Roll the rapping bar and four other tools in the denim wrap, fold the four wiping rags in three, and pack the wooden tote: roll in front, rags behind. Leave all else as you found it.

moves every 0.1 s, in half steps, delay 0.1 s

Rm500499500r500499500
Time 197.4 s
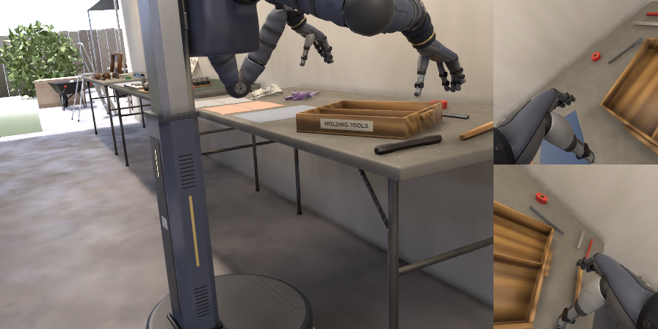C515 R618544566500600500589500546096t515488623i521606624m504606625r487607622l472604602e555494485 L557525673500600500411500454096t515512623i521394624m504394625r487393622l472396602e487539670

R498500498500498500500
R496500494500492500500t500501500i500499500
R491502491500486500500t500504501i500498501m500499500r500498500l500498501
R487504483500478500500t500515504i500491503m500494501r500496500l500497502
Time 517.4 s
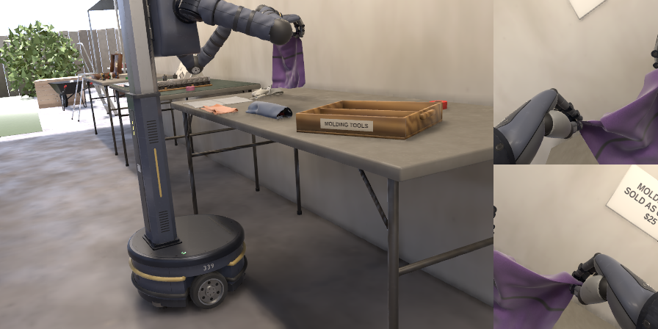C515 R555501806543582537573444538000t515544623i521557626m504554624r488550622l472552609e528497701 L531500852557581514427557462000t513461625i520447626m504449626r488453622l472451609e430527865

hold
hold
hold
hold
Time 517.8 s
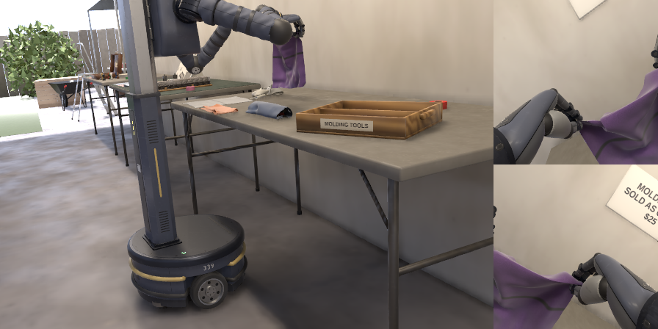C515 R555501806543582537573444538000t515544623i521557626m504554624r488550622l472552609e528497701 L531500852557581514427557462000t513461625i520447626m504449626r488453622l472451609e430527865

hold
hold
hold
hold
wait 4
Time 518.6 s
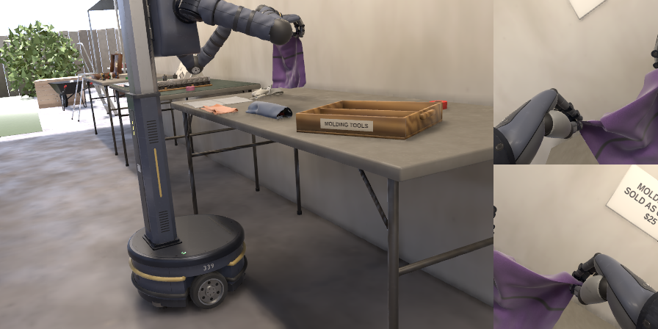C515 R555501806543582537573444538000t515544623i521557626m504554624r488550622l472552609e528497701 L531500852557581514427557462000t513461625i520447626m504449626r488453622l472451609e430527865

hold
hold
hold
hold
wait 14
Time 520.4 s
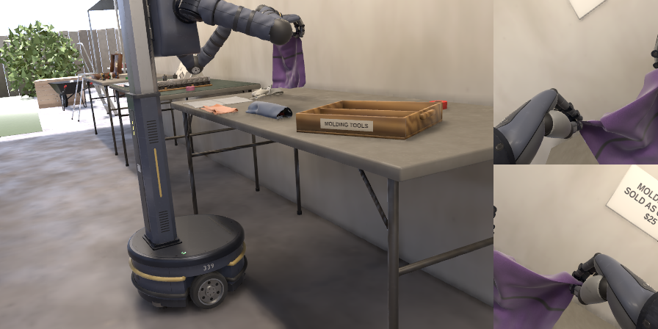C515 R555501806543582537573444538000t515544623i521557626m504554624r488550622l472552609e528497701 L531500852557581514427557462000t513461625i520447626m504449626r488453622l472451609e430527865

hold
hold
hold
hold
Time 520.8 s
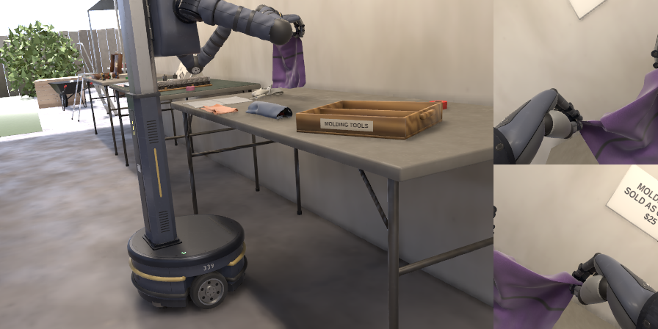C515 R555501806543582537573444538000t515544623i521557626m504554624r488550622l472552609e528497701 L531500852557581514427557462000t513461625i520447626m504449626r488453622l472451609e430527865

hold
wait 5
R496500496 L496502496e498496506
R491502491500500502500 L489504491500500502500e496498504
R485506481498500504500 L479506485500500504500
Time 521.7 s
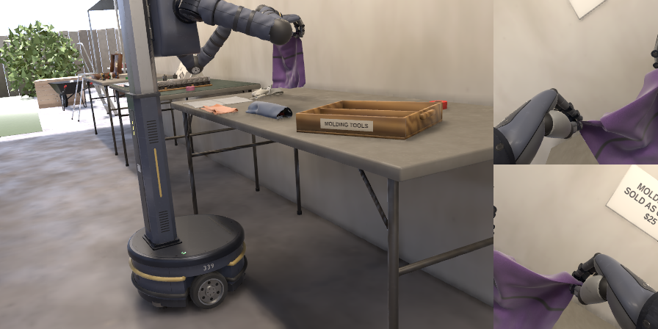C515 R555501806543582537573444538000t515544623i521557626m504554624r488550622l472552609e528497701 L531500852557581514427557462000t513461625i520447626m504449626r488453622l472451609e430526865

R478510474496500504500 L473508482498500506500
R472512468494500504500 L468512478499498508500
R472512468494502506500 L466512478499498508500
R472512468494502506500 L466512476499500508500
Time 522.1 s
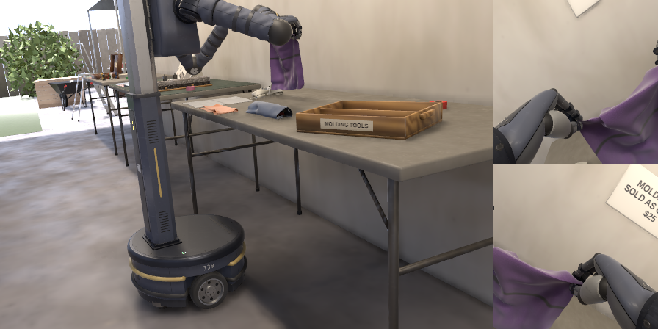C515 R551503801541584536575447540000t515544623i521557626m504554624r488550622l472552609e527498697 L526502849553584514425554461000t513461625i520447626m504449626r488453622l472451609e429528865

R472514470494500506500 L466514476497500508500
R472514470494500506500 L466514476497500508500
R472512472496502506500 L468514476499500508500
R472512472496502506500e497494480 L470512478499498508500
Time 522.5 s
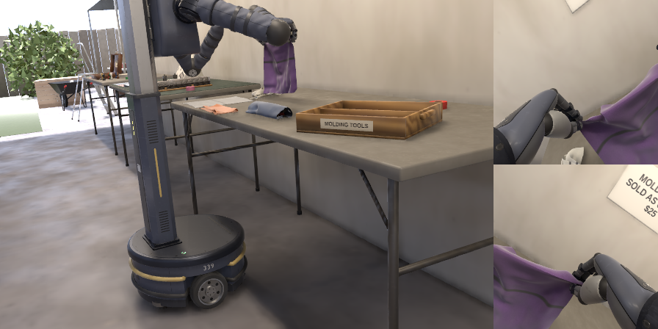C515 R544506794537587532577452541000t515544623i522557626m504554624r488550622l472552609e526498692 L518505844548587512423549460000t513461625i520447626m504449626r488453622l472451609e427530863

R476510474494500506500 L471512482498498506500
R482508479 L477510488498500504500
R489504485498500502500 L485506491498500504500
R493502492
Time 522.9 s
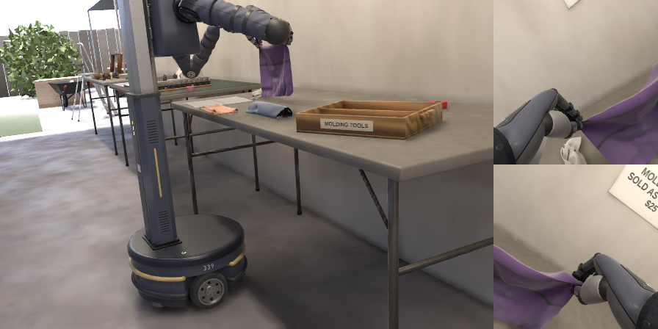C515 R539508789534589530579456542000t515544623i522557626m504554624r488550622l472552609e525497688 L512508840545589512421545459000t513461625i520447626m504449626r488453622l472451609e425531862

hold
hold
hold
hold
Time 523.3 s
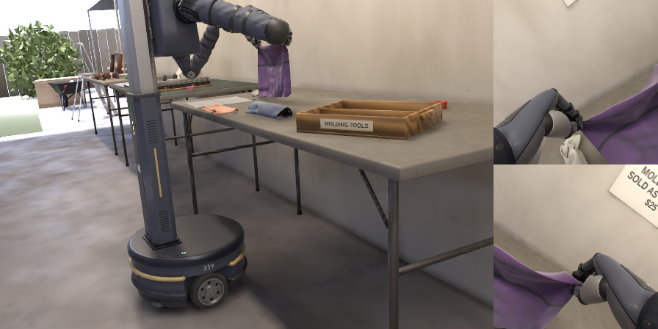C515 R539508788534589529580456542000t515544623i522557626m504554624r488550622l472552609e524497687 L511508839544589511420544458000t513461625i520447626m504449626r488453622l472451609e426531861

R500500500
hold
hold
hold
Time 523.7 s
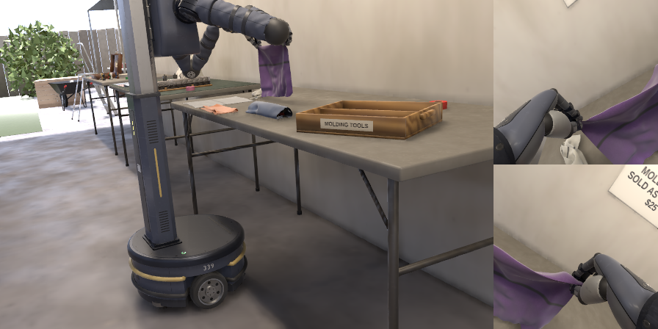C515 R539508788534589529580456542000t515544623i522557626m504554624r488550622l472552609e524497687 L511508839544589511420544458000t513461625i520447626m504449626r488453622l472451609e426531861

hold
hold
hold
hold
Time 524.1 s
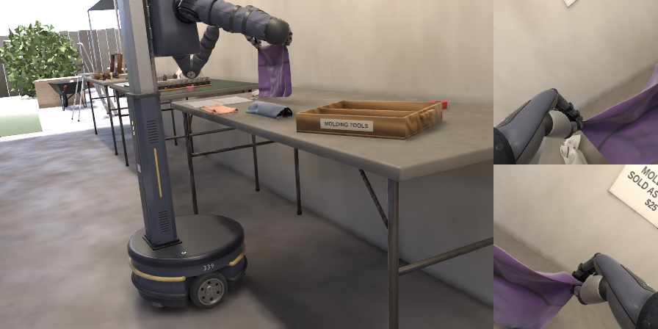C515 R539509788534589529580456542000t515544623i522557626m504554624r488550622l472552609e524497687 L511508839544589511420544458000t513461625i520447626m504449626r488453622l472451609e426531861

R504504502 L504504502
R508510505498500502500 L508510505498500502500
R517518511498500504500 L517518511498500504500
R523524514498500506500 L525522516498500506500
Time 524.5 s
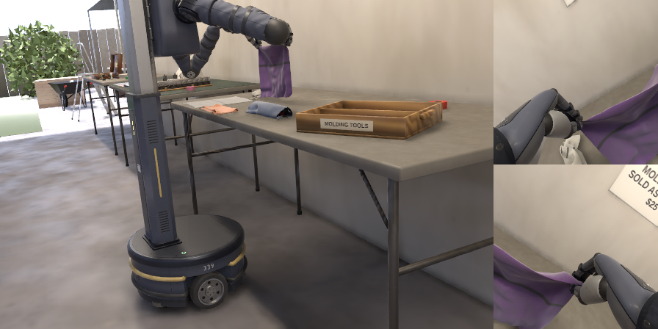C515 R540510788533590529580457542000t515544623i522557626m504554624r488550622l472552609e524497687 L512509839543590511420543458000t513461625i520447626m504449626r488453622l472451609e426531861

R529530516496500506500 L529528518496500506500e500494506
R531532518496500506500 L533530518496500506500
R533534518496500506500 L534534520496500506500
R535536515496500506500 L534538520496500506500
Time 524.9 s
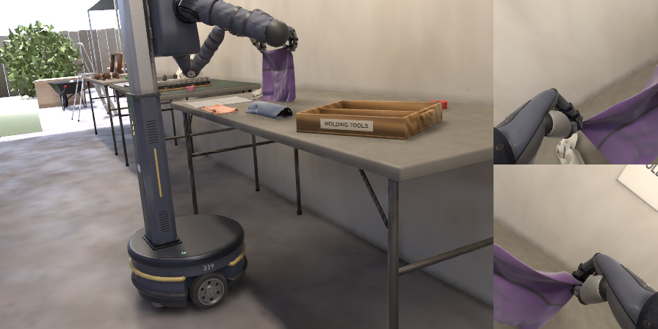C515 R545516791529592527582462543000t515544623i522557626m504554624r488550622l472552609e524499689 L518515843539592509418539457000t513461625i520447626m504449626r488453622l472451609e426531862

R537536515496500506500 L534540520496500506500
R537536517496500506500 L536538519496500506500
R538536519496500506500 L538538519496500506500
R538538519496500506500 L537538517496500506500
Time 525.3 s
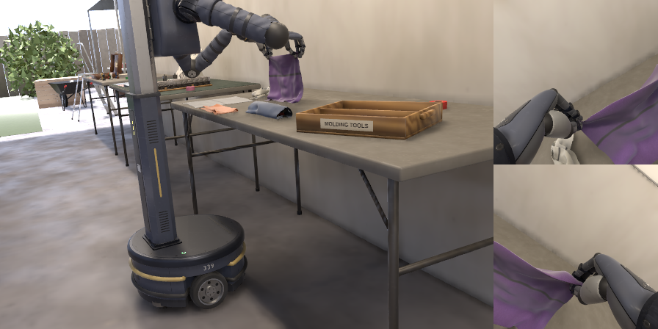C515 R553524795524594524584467544000t515544623i522557626m504554624r488550622l472552609e524501692 L526523847534594506416533456000t513460625i520447626m504449626r488453622l472451609e427531861

R536538519494500506500e506502524 L537538517499500508500
R533538518494502506500e506502524 L535538517499500508500
R536534519496500506500e506502524 L535538517496500506500
R535536517496500506500 L538538519496500506500
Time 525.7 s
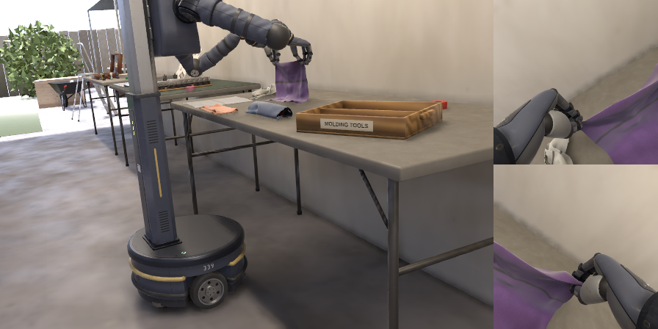C515 R560532799520596520585473545000t515544623i522557626m504554624r488550622l472552609e525502697 L533532851528596505415527456000t513460625i520447626m504449626r488453622l472451609e431530860

R535536517496500506500 L538536519496500506500
R535538517496500506500 L537536517496500506500
R536538519496500506500 L535538517498500506500
R536540519496502506500 L535538517498498506500
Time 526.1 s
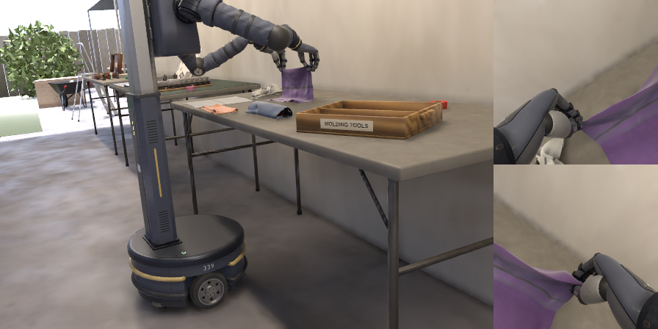C515 R568540803515597517586479546000t515544623i522557626m504554624r488550622l472552609e526503703 L541540855523597502413521455000t513460625i520447626m504448626r488453622l472451609e435529859

R534540520496500504500 L533538518498498506500
R534540520496500504500 L531538518498500506500
R537538517496500504500 L533538518496500506500
R537536517496500506500 L534538520496500506500
